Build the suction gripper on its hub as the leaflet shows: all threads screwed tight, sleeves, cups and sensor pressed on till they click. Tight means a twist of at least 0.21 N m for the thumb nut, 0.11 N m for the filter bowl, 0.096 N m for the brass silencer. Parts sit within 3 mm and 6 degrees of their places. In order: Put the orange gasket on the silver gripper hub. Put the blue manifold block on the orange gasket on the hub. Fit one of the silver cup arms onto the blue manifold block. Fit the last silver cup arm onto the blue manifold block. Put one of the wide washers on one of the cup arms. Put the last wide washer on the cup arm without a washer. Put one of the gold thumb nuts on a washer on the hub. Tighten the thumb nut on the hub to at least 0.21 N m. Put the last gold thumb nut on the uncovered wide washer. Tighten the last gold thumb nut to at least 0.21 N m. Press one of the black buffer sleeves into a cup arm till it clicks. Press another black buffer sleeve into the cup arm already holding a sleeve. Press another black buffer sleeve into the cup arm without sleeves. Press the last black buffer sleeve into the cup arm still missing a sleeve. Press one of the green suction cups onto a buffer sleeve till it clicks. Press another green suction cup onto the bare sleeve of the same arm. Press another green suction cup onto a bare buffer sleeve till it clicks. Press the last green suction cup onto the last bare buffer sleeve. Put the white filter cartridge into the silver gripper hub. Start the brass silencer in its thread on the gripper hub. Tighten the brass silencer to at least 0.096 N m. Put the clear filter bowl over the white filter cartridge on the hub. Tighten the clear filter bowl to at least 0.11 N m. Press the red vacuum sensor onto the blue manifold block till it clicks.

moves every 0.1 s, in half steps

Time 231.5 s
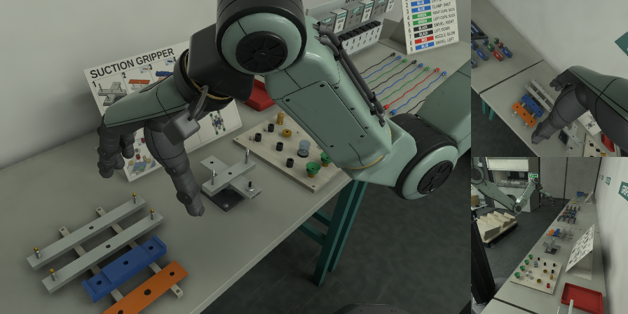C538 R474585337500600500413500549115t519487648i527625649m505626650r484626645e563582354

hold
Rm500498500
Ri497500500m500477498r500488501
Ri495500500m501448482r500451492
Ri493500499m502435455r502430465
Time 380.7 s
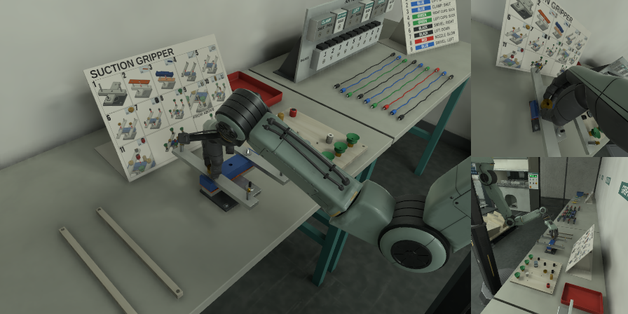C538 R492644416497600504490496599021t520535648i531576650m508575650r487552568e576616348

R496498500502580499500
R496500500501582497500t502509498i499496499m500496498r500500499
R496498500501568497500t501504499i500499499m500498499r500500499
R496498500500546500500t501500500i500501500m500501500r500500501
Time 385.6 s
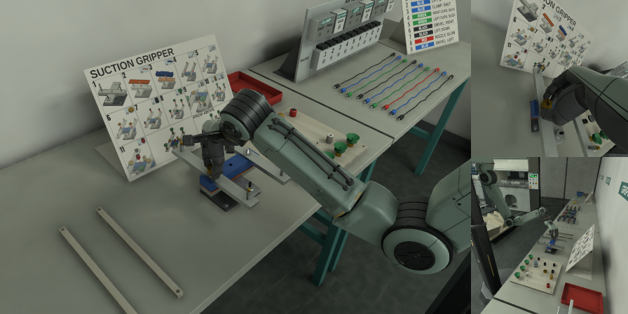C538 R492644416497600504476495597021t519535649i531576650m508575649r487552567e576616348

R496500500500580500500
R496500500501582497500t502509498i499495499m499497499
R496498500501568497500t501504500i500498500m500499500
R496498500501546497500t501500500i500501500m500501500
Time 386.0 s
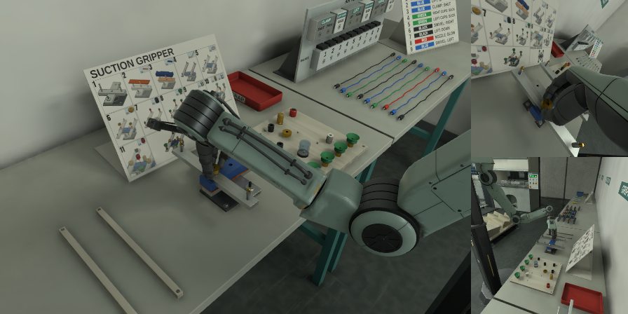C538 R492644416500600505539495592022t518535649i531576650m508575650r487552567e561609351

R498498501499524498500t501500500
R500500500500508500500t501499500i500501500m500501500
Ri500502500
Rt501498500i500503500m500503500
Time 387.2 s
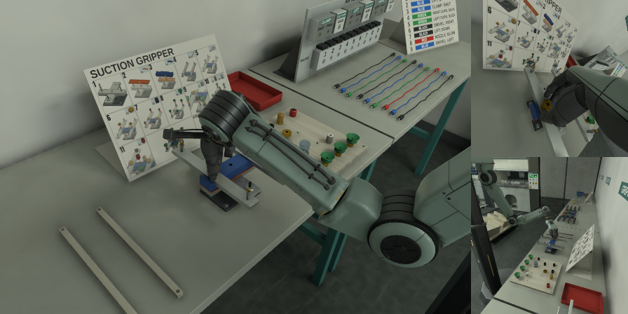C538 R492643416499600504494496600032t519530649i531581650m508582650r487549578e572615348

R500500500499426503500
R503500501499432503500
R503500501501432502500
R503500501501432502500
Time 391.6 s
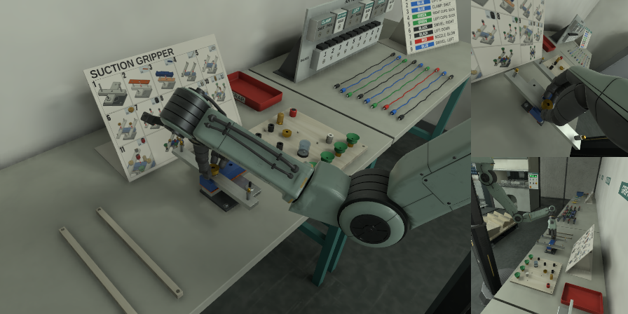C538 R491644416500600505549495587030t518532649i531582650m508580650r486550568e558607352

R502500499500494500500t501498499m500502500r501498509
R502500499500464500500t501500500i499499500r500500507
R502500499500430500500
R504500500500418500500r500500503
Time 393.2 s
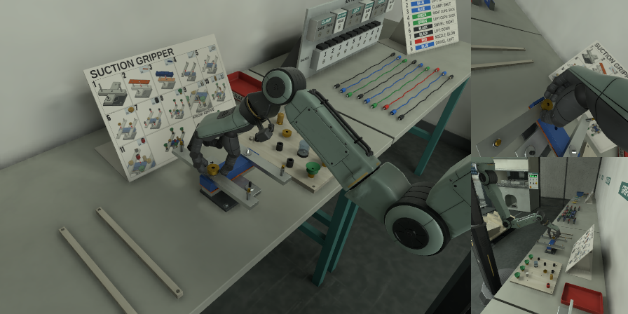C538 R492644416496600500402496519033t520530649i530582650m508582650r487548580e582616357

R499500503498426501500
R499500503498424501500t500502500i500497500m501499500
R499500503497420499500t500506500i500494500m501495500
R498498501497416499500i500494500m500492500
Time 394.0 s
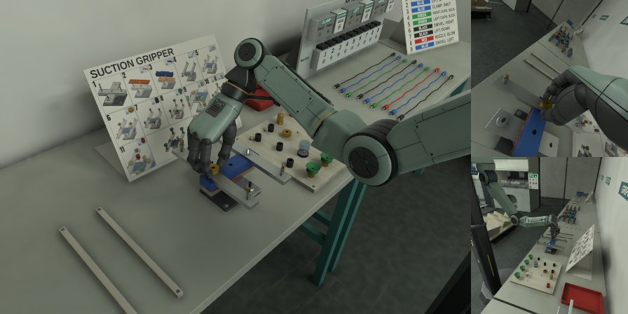C538 R492644417498600496427495432023t520534649i531576650m508576650r487548580e567601379

R504500498500574500500t500513497i499493498m500497498r500500496
R504498498500584500500t501512497
R501500497500584500500i498492498m500495498r500500497
R499500498500580500500t504511497m499494498r500500497
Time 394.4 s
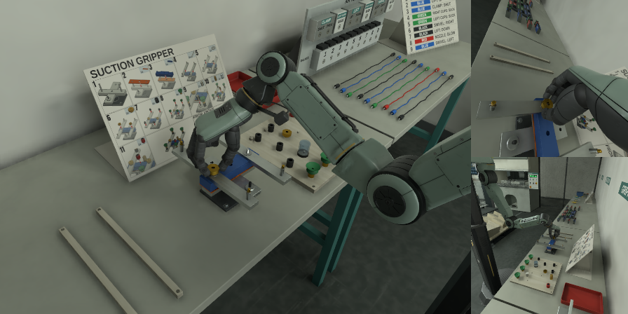C538 R492644417496600497401496485020t518537648i531576650m508576649r487548575e578612366

R499498498501574502500r500500497
R501500497501572502500i499493498r500501497
R501500497502570499500m500496499r500501497
R499500498502568499500
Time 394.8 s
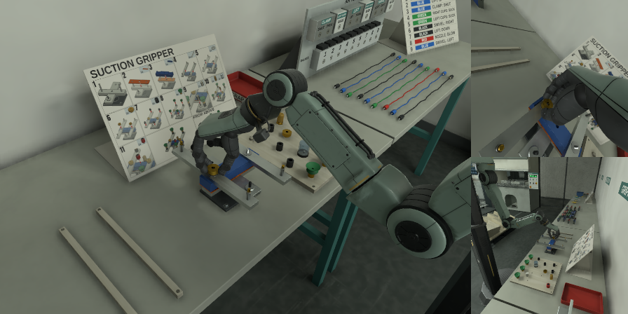C538 R492644416495600499408496539020t519537648i531576650m507575649r487549571e583617354

R499500498503568501500r500501497
R499500498502566499500
R497500499502566499500
R497500499500568500500i498492498r500501498
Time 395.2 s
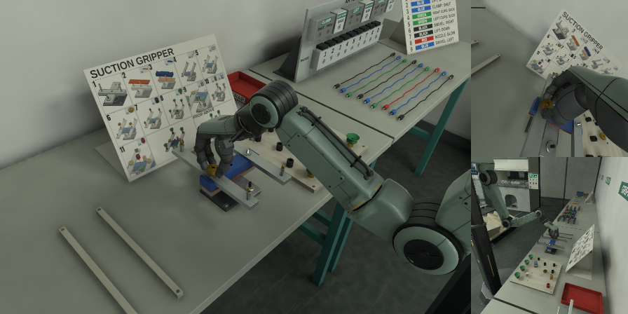C538 R492644416495600502439495579020t519536648i531575650m508575649r487550569e583618348

R499498498500568500500
R497500499501570497500
R497500499501574497500
R497500499502576499500
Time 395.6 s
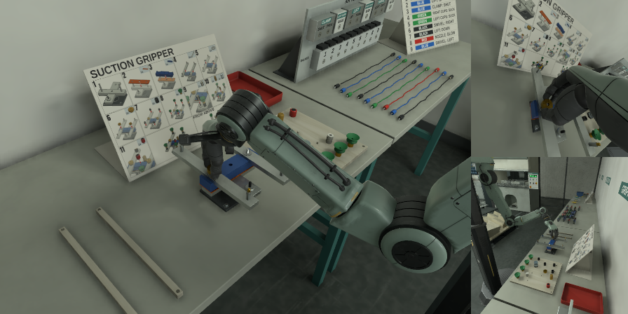C538 R492644416497600504488496599020t519536648i531575650m508575649r487551567e575615348

R497500499499580498500
R497498499499576498500t502508498i499495498m500498499
R497498499501560497500t500502500i500499500m500499500
R497498499501540497500t500499500i500501500m500501500
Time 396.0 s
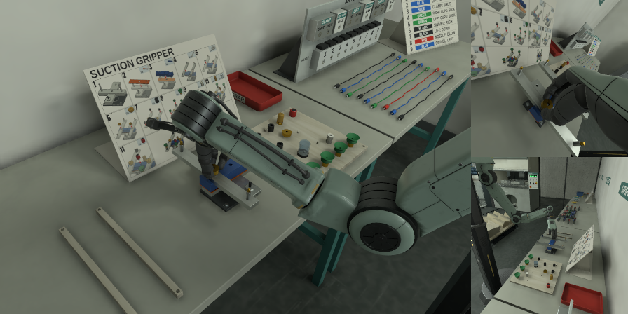C538 R492644416500600506541495591021t519535648i531575650m508575649r487551567e561609351

R498498501499518498500i500501500
Rt501499500i500501500m500501500
Rt501499500i500501500m500501500
Rt501497500i500504500m500504500
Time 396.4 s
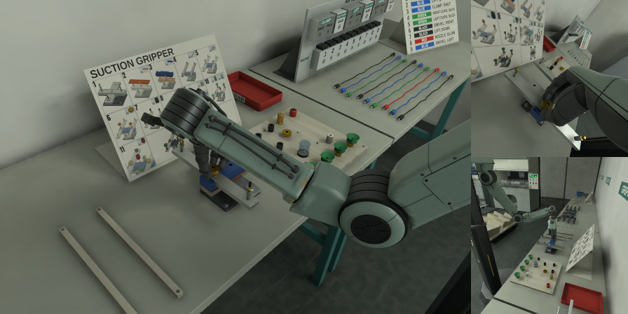C538 R492644416501600505548495588024t519533649i531577651m508577650r487551567e558607352

Rt501495500i499507500m500506500r500498505
R500500500500502500500t500496500i500505500m500504500r500497507
R502500499500488500500t500499500r500497508
R502500499500452500500i500500499r500499507
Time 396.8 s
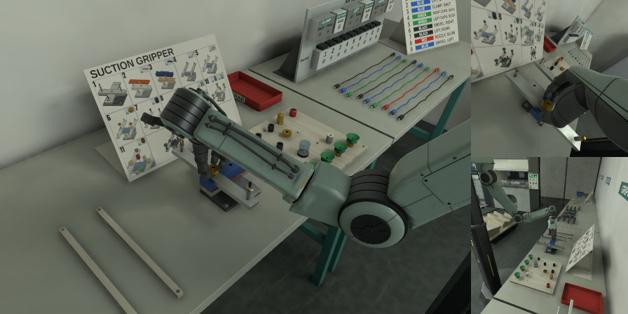C538 R491644416501600505545495589034t519529649i531583651m508582650r487548574e559608352

R502500499500426500500i500499499r500500505
R504500498500420500500r500501504
R504500500501420502500
R503500501499424503500m501500500r500500501
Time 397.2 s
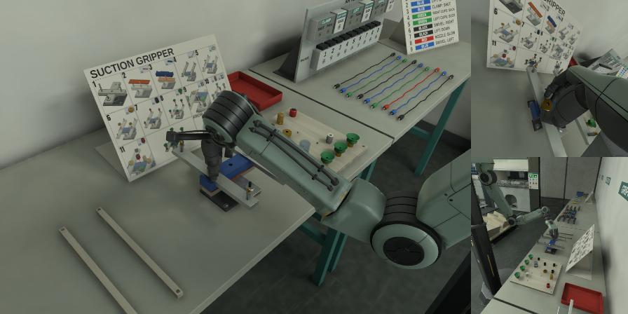C538 R492644416499600504496495600033t520530649i531582650m508582650r487548579e574615348

R500500500499430503500
R500500500501432502500
R501500502501432502500
R503500501499432503500
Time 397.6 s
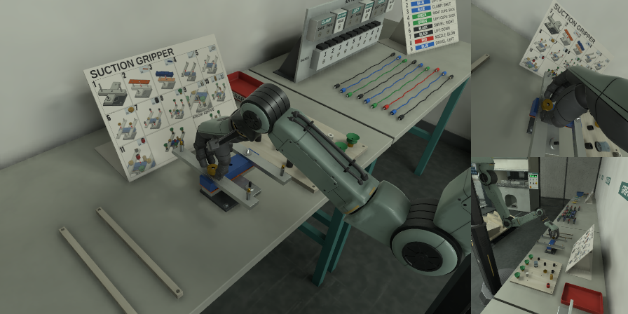C538 R492644416496600503440496580033t520530649i531582650m509582650r487548580e583618348

R501500502498434501500
R501500502498434501500
R499500503499432503500
R499500503499432503500
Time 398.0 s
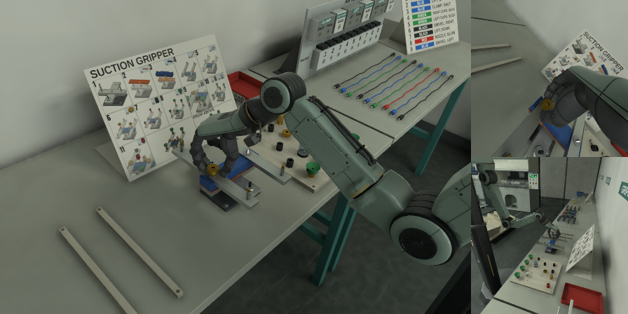C538 R492644416495600501408495540033t520530649i531582650m509582650r487548580e584617353

R501500502498432501500
R501498502498428501500
R498498501497424499500
R498500501499422498500t500503500i500498500m500497500
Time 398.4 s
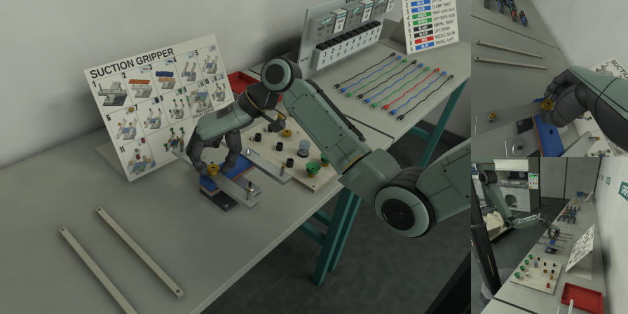C538 R492644416496600498401496487033t520530649i531582650m509582650r487548580e578612365

R499500503500418500500t500506500i500495500m500494500
R499498503498418501500t500509500i500492500m500491500
R498496501497434499500t500510500i500490500m500495500
R500498500497458499500t500503499i499500500m499498499
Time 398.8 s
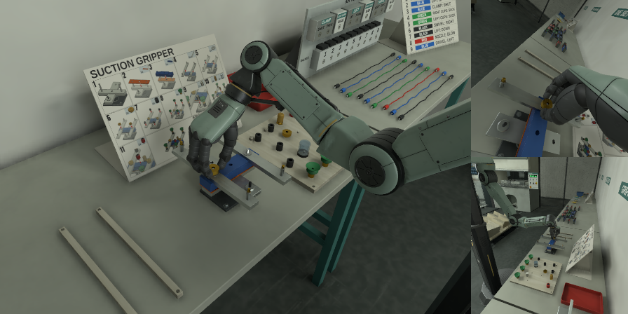C538 R492644417497600496424495435022t520535649i531576650m509576651r487548580e568602378

R502498499499506498500t500516495i498496498m499493496r500500497
R502500499499556498500t502527490i498490496m499487494r500500496
R503498496500578500500t502523492i499490497m500489496
R501498497501582502500t502525491i499489496m500488495r500500496
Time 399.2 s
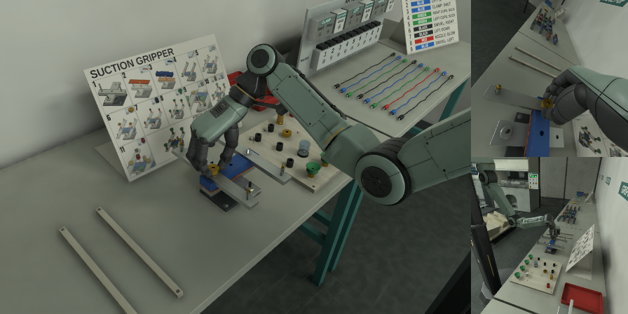C538 R492644417498600496412496452020t519537648i531576650m508576650r487548576e573607372

R499498498501582502500t504527490i498488496m499486494
R498498496501578502500t504529489i497487496m499485493r500500497
R498498496500574500500t505528489r500501497
R499498498500572500500r500501497
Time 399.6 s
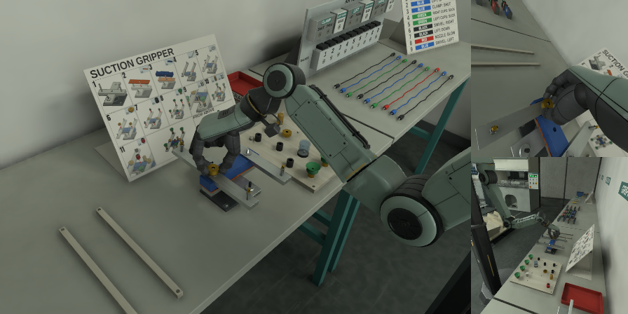C538 R492644416495600498402496518018t518538648i531576649m508575649r487549572e582615358

R497498499503570501500i498487495r500501497
R497496499503566501500
R497496499502566499500m500487494r500501498
R497496499502568499500
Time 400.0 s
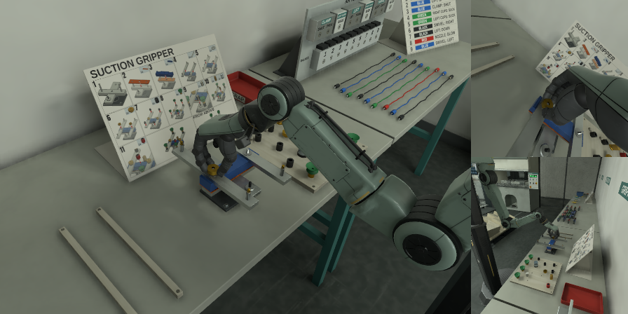C538 R492644416495600501424496564018t517538648i532575649m508575649r487550569e584618350

R497496499502566499500
R497496499502566499500t508528489i497488496m499486494r500502499
R498496501502570499500
R498496501502572499500
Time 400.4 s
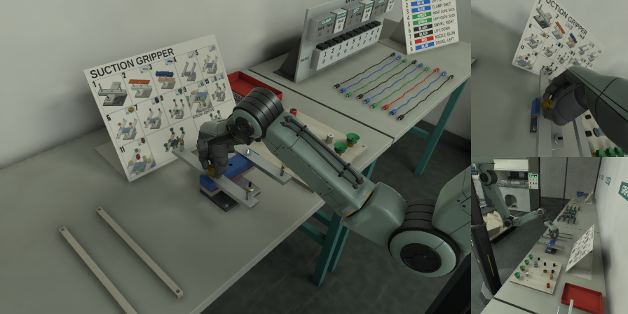C538 R492644416496600503465496594018t516538648i532575649m508576649r487552568e580617347

R498496501501574497500
R499496503499578498500
R499496503499582498500t511528490
R501496502501572497500
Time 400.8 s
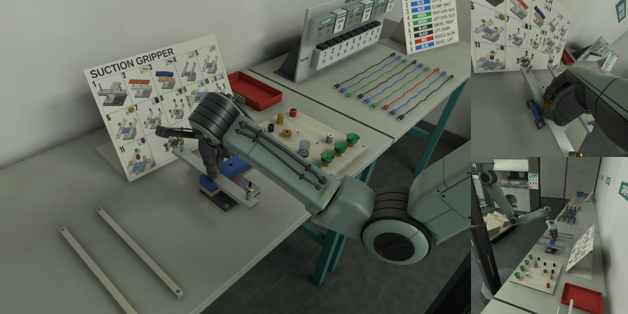C538 R491644416498600505522496597017t513539647i532573649m508576649r487552568e566612349

R503496501501554497500t515528489m500484493
R505496502499534498500
R504496500500516500500t517528490m499484493
R501498502500506500500
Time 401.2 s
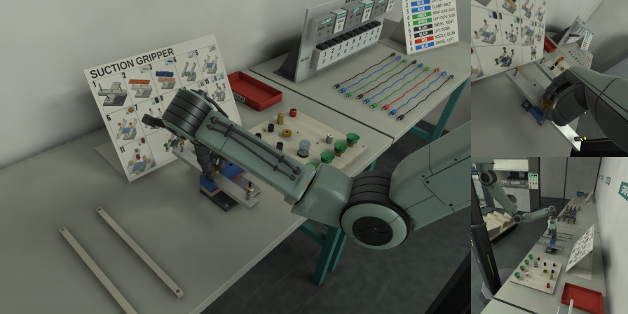C538 R492644416500600506547495588018t513538647i531574649m509575649r487552568e558607352

Rt517529489
hold
hold
R500500500500500500500
